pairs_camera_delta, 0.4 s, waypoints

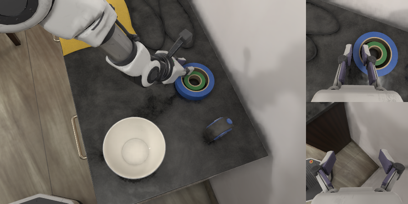R 217 477 283, 28 -35 89, 92 35 -16, 96. L 91 -103 709, 54 -14 83, 63 72 -29, 23. Camera 644, 3 -40 -92

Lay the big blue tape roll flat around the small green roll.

R: position x=+0 y=+0 z=+0 | L: position x=+0 y=-2 z=-4 grip=+10
